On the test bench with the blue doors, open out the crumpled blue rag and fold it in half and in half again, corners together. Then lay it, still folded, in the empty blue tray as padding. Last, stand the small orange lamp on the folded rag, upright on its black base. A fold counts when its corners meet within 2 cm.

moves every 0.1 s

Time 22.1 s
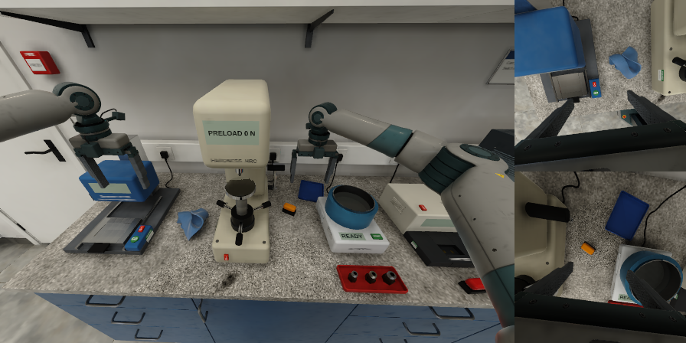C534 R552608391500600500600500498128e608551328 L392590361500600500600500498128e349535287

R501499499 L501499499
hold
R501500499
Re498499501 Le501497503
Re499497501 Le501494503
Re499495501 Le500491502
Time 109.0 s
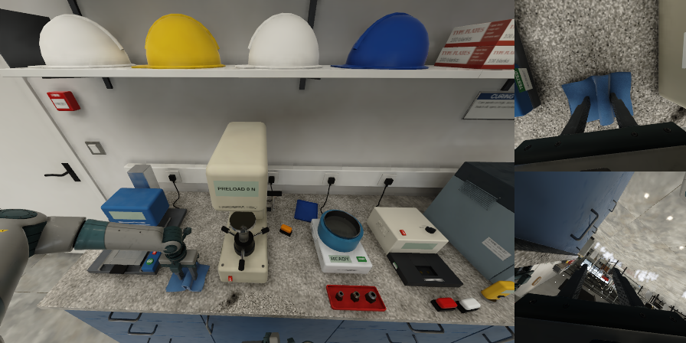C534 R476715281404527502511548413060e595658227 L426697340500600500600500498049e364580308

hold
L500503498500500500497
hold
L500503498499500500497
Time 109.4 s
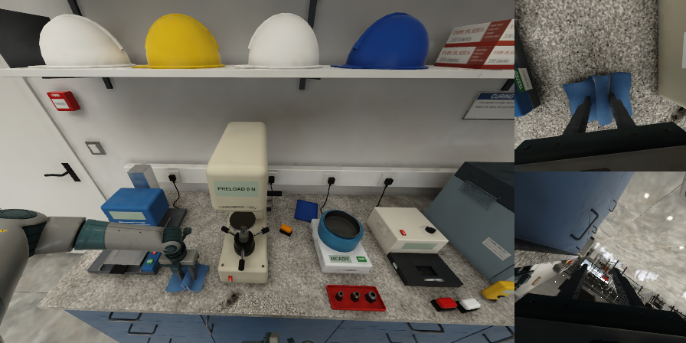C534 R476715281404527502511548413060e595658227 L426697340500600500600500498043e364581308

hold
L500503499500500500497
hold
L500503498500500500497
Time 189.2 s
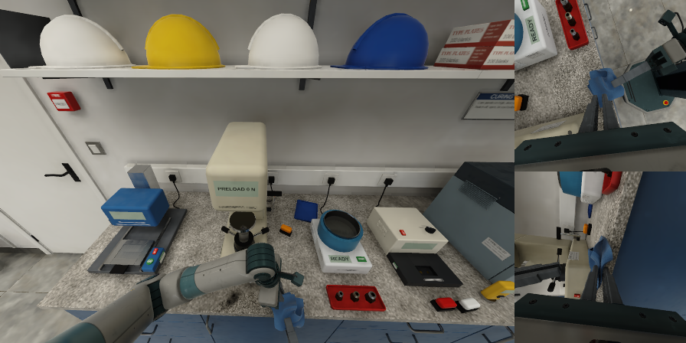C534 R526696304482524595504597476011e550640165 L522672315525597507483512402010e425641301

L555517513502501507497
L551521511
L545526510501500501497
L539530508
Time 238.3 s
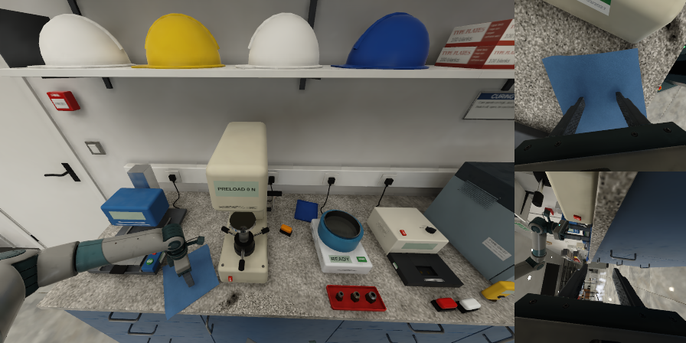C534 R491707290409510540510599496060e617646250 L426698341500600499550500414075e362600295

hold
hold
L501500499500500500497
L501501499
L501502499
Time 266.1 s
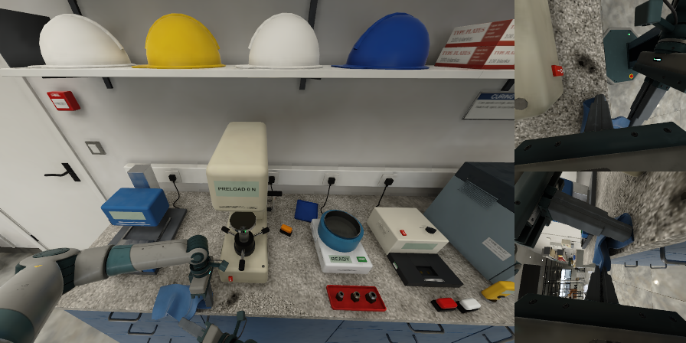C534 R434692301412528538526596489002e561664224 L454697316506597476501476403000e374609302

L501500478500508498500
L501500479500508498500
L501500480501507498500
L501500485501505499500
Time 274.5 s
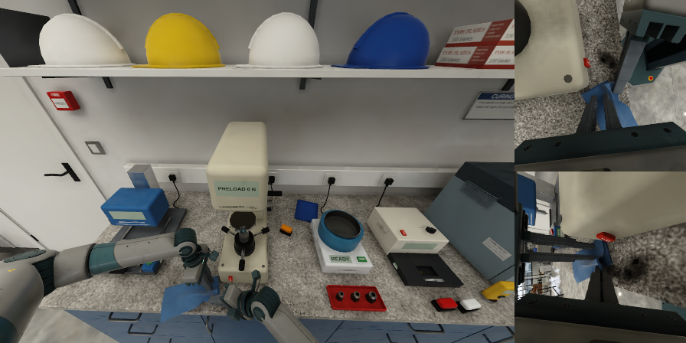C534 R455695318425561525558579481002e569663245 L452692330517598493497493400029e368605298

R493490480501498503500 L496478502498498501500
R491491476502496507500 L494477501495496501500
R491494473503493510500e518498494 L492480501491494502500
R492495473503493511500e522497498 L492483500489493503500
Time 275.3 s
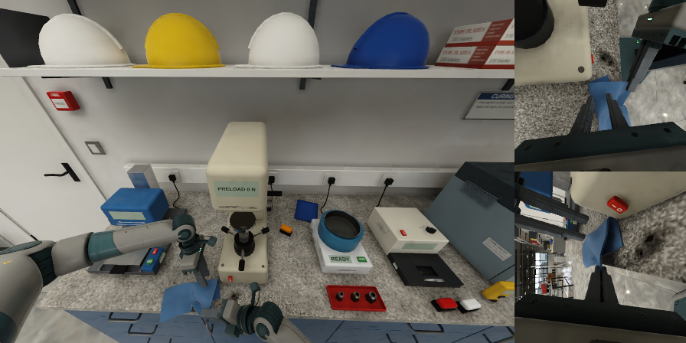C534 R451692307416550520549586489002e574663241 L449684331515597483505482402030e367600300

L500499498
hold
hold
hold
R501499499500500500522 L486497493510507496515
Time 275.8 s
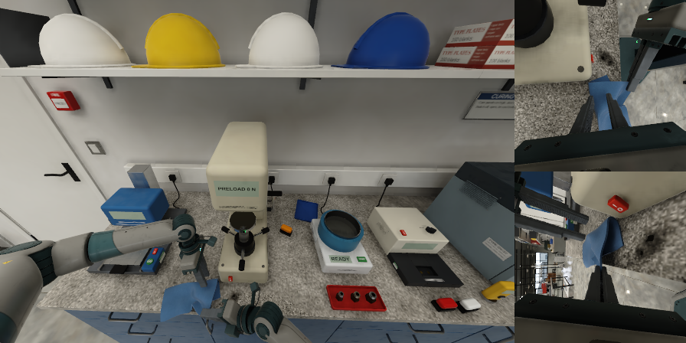C534 R451692307416550520549586489002e575663241 L448684331515597483505482402030e367600301

L472494486520514492500
L460490480528519489500
R501498497 L456487476531522488500
R506495496 L457487475532523488500
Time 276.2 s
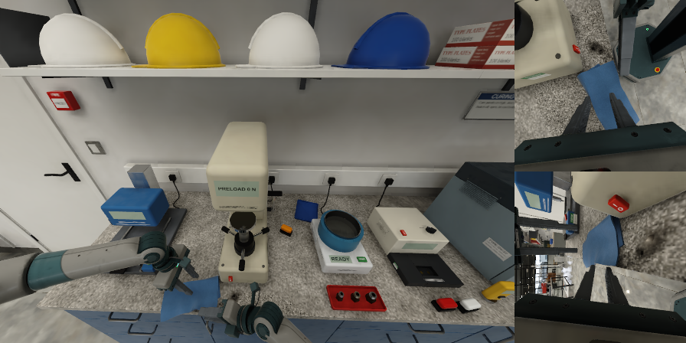C534 R451692307416550520549586489024e575663241 L437681325524597507485511402045e352594284

R514492496 L459490475533523488500
R520490496 L461497474532522488500
R522490495 L463503472531521488500
R519492494500500501500 L469506473525518490500
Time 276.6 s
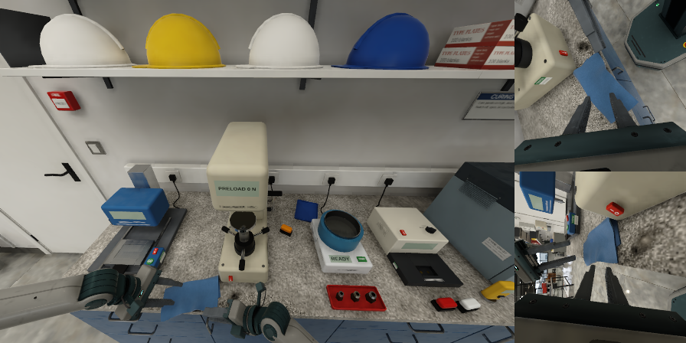C534 R456689306416550520549586489024e579662241 L424681318540586531467545417045e338580258

R516496494500501502500 L476506477519514493500
R514499495501501503500 L482506482515511494500
R513500496 L486506486513509495500
R512500496501501503500 L487506486512508495500
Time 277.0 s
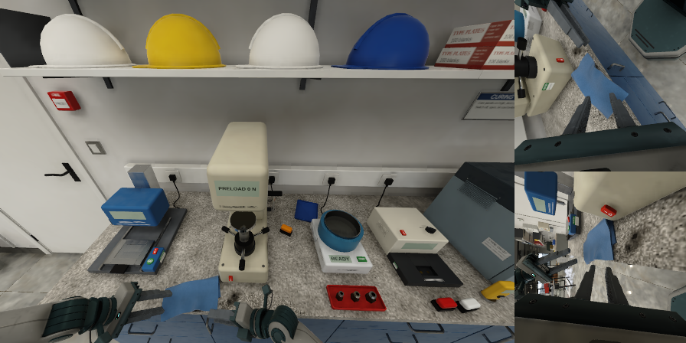C534 R461689305415548521547588489024e584661238 L418683313550577540461561431045e335574248

R510500495 L490505487509507496500
R508501495501501502500 L493504489507505497500
R507502496501501502500 L496503492505504498500
R506502497 L496503493504503499500
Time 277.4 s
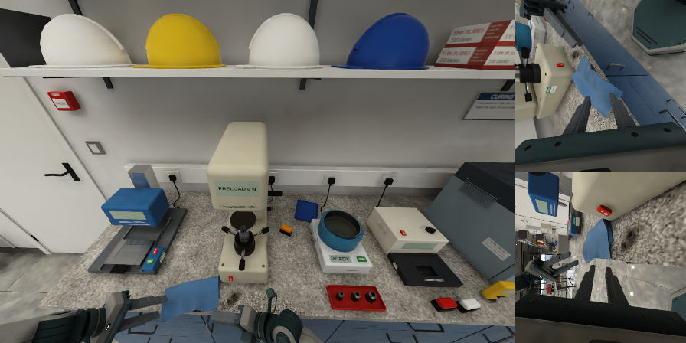C534 R463690304414547522545589489024e588661236 L415685310555572542459567438045e335573244

R505502498501501502500 L497503494504503498500
R505501498 L497502494504503498500
R505501497500501502500 L496502494504503498500
R505502497500501502500 L495502494504503499500
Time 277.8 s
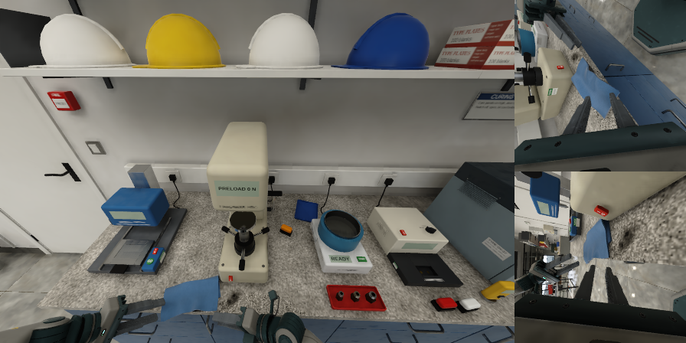C534 R464690303414545523543589489024e589660235 L414686308558569543459571443045e335575240

R505502497 L495502494504503499500e501508481
R505502497501501502500 L495502494504503499500e502510481
R505502497 L495502493504502499500e502509480
R505502496501500502500 L494502493504502499500e502508482
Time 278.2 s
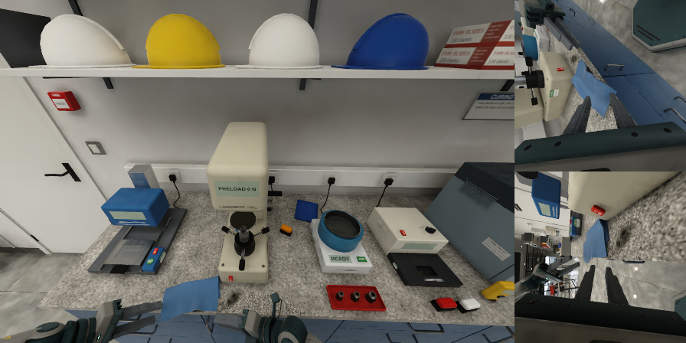C534 R466691303413543524542590489024e591660234 L412687306560566544458574447045e335578234

R505501497 L495501494505502499500e502507484
R506502497501500502500 L495501495505503499500e502507486
R508503496501501503500 L494503493508505497500e504513479
R515508491502503506500 L488509486515510494500e511531462
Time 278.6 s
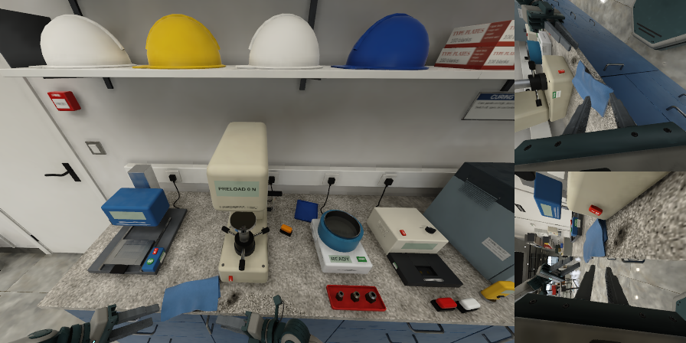C534 R467692302412541525539591490024e594659234 L410688305563562546457578454045e336580229

R522512487503504508500 L485515482519513493500e517543455
R527515484503504510500 L490520485516511494500
R528515485503504511500 L499521492
R527515489503504509500e550470562 L507519500
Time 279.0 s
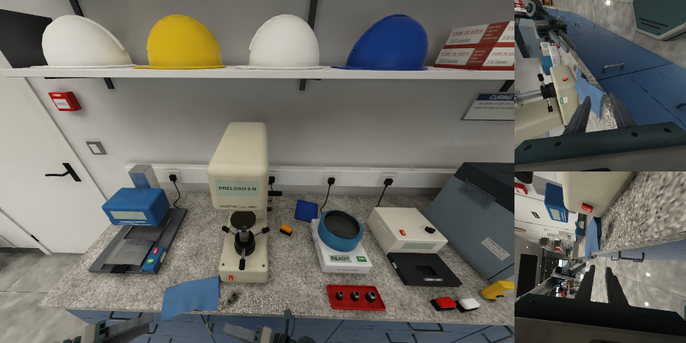C534 R474696298409530529528596492024e606654237 L407694302572550548458586472045e341593219

R527516493502505507500e540469571 L510516505
R526515494502504506500e528473563 L511513506
R527514490502504507500e518478551 L508510504
R528514486503503509500e510484535
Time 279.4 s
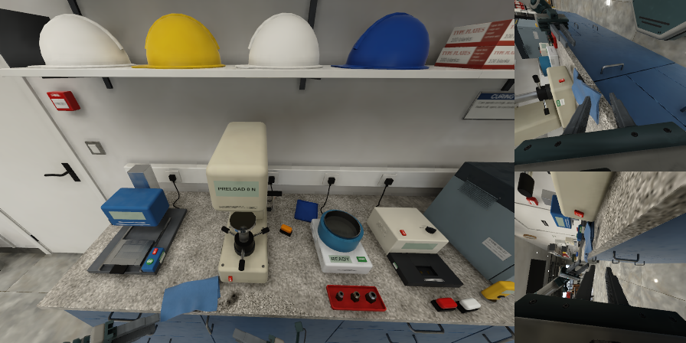C534 R482701295409523535521597492024e616646255 L410698303572550547459587472045e343599218

R531516484503504510500e505490521
R531516483504504511500e501496510 L501499499
R524512487503503509500e499500504
R514506492e499501501
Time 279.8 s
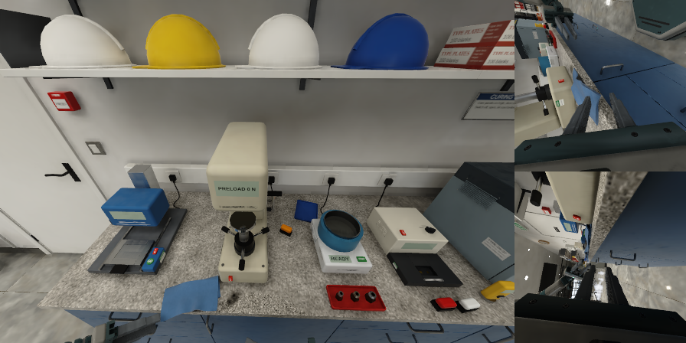C534 R491706291409512539511599495024e617644261 L410698303572550547458586472045e343600219

Re499501500
R502500498
hold
hold
L506499502
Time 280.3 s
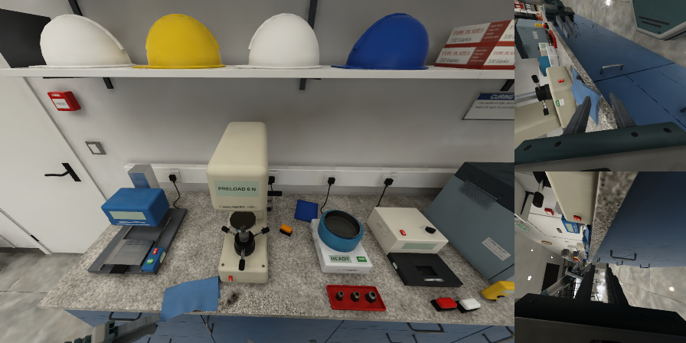C534 R491707290409510540509599496024e617644261 L410698303572550547458586472045e343600219

L510499506
L514499509501500500500
L516500510
L516500509
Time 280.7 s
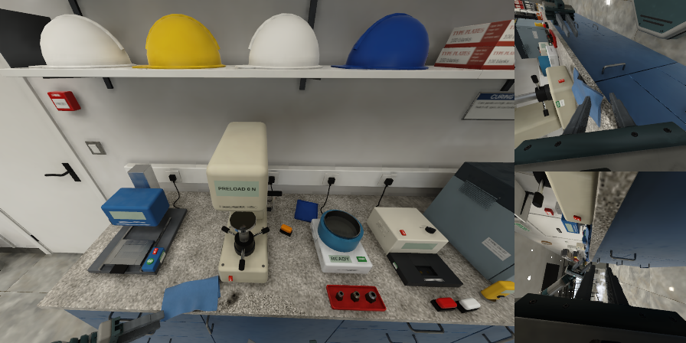C534 R491707290409511540510599496024e617644261 L413699305572550548458587472045e344601221

L516499509
L511499506
L507499504
hold
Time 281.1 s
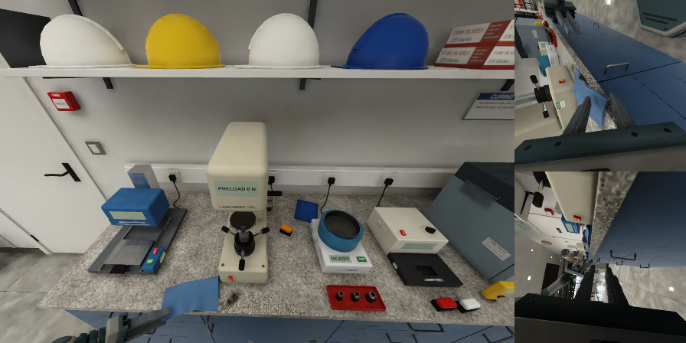C534 R491707290409511540510599496024e617644261 L417699308572550548458587472045e344603222

hold
L501499499
hold
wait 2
L501499499500500500460
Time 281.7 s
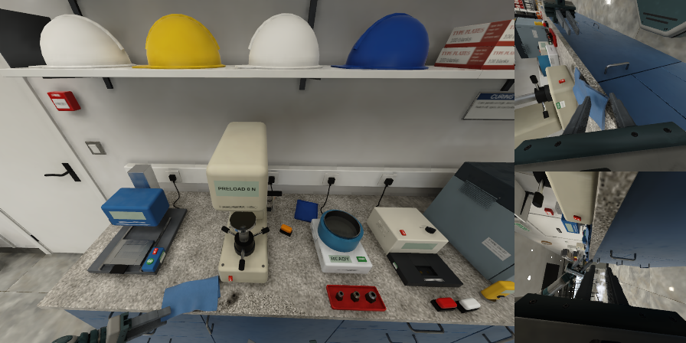C534 R491707290409511540510599496024e617644261 L417699308572550548458587473045e344603223

L501499499500500500460
L501499499500500500460
L501499499500500501494
L499502498500499501500
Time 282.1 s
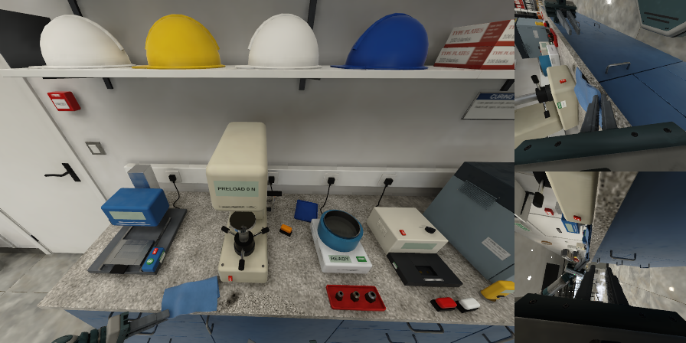C534 R491707290409510540510599496024e616644261 L417698308572549548459587473007e344603223

hold
hold
hold
hold
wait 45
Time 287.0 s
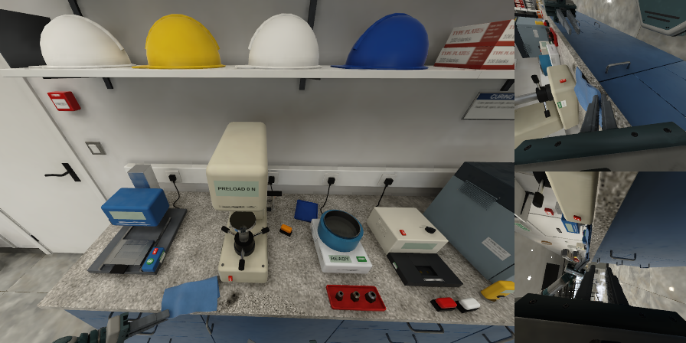C534 R491707290409510540510599496024e617644261 L417698308572549549459587473007e345604222

Le498497506
Le495493511
Le494491515
Le493489518
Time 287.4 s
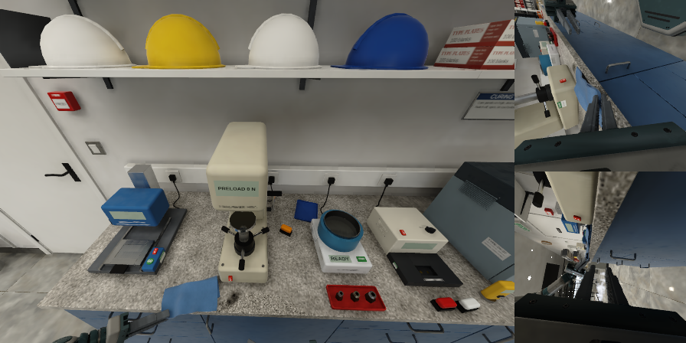C534 R491707290409510540510599496024e617644261 L417698308572549549459587473007e344602224

Le493489518
Le494489518
L499493498
L499480497
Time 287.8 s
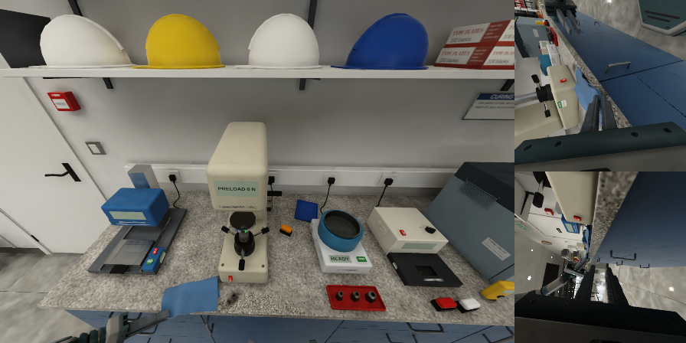C534 R491707290409511540510599496024e617644261 L417697308572549549459587473006e342599229

L498468497498500501500
L498460498498499502500
L497459500494495504500
L496462501488489507500
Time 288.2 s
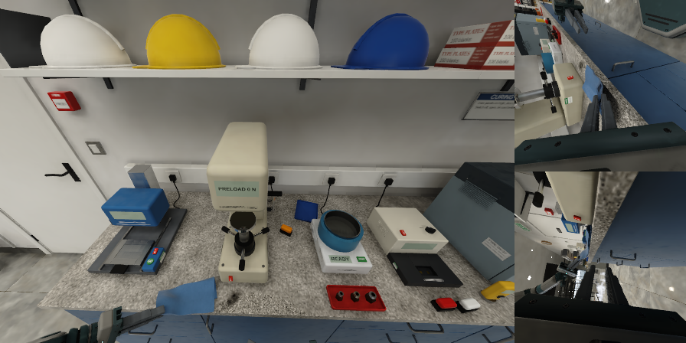C534 R492707290409510540510599496024e617644261 L416686308569553549457585468006e338588230

L496467501485486508500
L498473499485486508500
L498478498487488507500
L498480498488489507500
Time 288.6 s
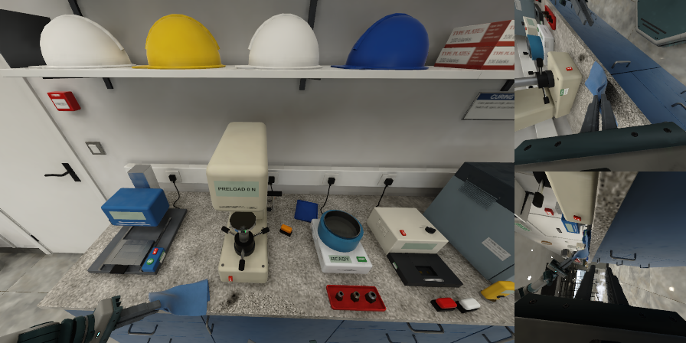C534 R491707290409510540509599496024e617644261 L415678308557567549457574449006e334574232

L497479500488489507500e496477505
L497477501488488507500e499487497
L497476500486487507500e500499483
L496473498485486508500e503509479
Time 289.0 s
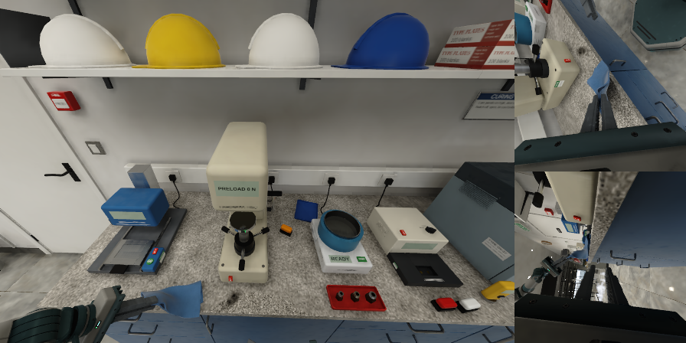C534 R491707290409511540510599496024e617644260 L413672309546576546459565436006e334569231

L495469497482484510500e502512486
L493464497480483511500e501510501
L491461499479482512490e499503520
L488460501479482512500e497485540
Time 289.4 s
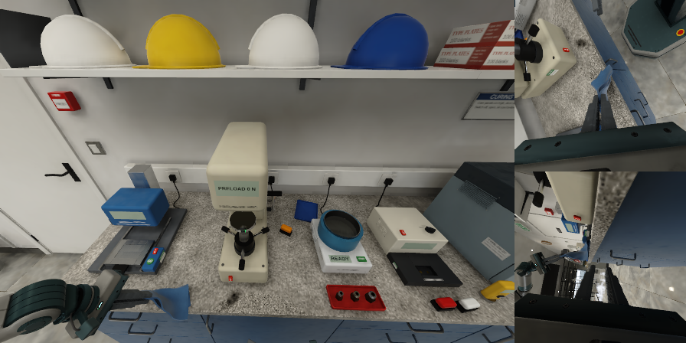C534 R491707290409510540510599496024e617644261 L411662309530588536466546418005e334573229

L486459502479482512500
L484459503480482512500
L484458502480481512500
L484458503480481512500e510427566
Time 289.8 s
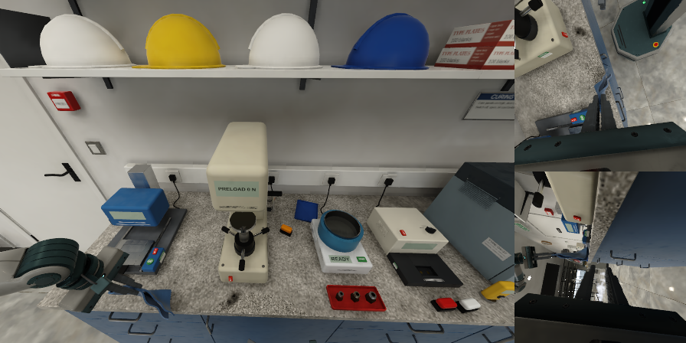C534 R491707290409511540510599496024e617644260 L407650310513597520479523405005e334559247

L484458503480482511500e516429559
L487462502482484510500e518440550
L492473501488489507500e514458533
hold
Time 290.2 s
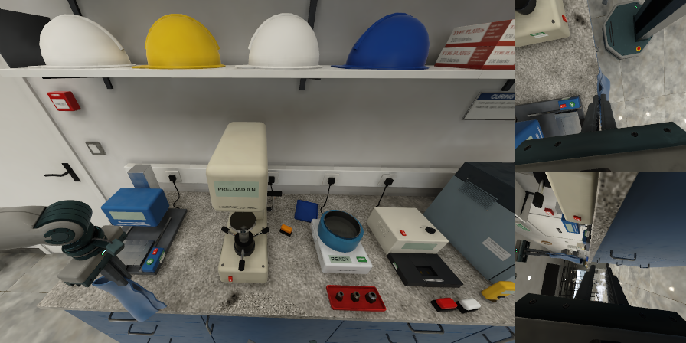C534 R491707290409510540509599496024e617644260 L402638311501600502495502400005e338540262

hold
hold
hold
hold
